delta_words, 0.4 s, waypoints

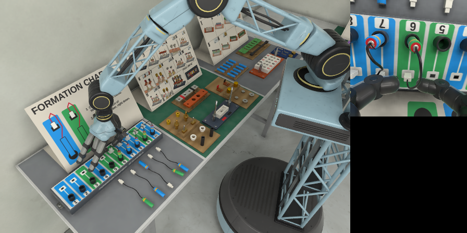R -262 860 684, -5 100 -3, -62 -5 -78, 24, tips 0 -26 158, 30 119 162, 0 22 160, -30 125 157. Base. Camera 915, 0 70 71, 100 -1 0

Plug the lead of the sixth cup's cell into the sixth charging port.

R up 2 tipaway 0 open 1t500501501i500506494r500500500 B500500500
